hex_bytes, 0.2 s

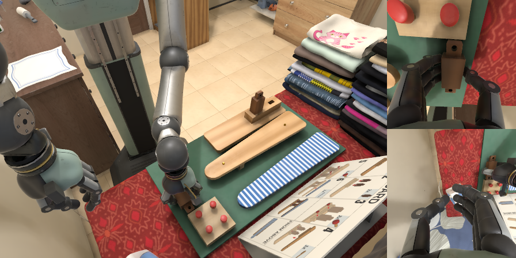R -254 436 196, 0 100 0, 84 -1 55, 6, tips 0 -13 145, 23 11 146, 0 11 146, -23 11 146. L -80 692 315, 0 100 0, -84 0 -54, 34, tips 0 28 145, 23 -24 147, 0 -24 146, -23 -24 147. Camera 730, -5 76 64, 100 6 0

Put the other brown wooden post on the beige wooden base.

800800800800800800F408008008008008008008008008008008008007F57F67707F2825800D85800800800800800800800800800800800800
